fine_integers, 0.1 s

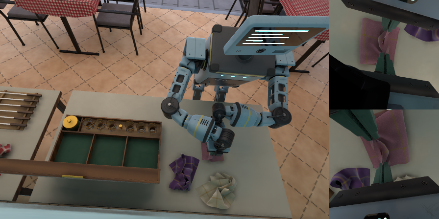R 551 -95 57, 6 0 -100, 0 100 0, 2. L 468 -102 57, 44 1 -90, 0 -100 -1, 3. Base. Camera 847 -414 1022, -50 3 -86, -5 100 6
55069,-9531,5714,-26,30769,-71,237,46780,-10228,5695,-30561,23,-7030,340,0,0,0

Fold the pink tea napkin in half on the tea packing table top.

54945,-10430,3914,-34,30763,-52,0,46756,-11127,3895,-30565,15,-7025,516,-8,-5,0
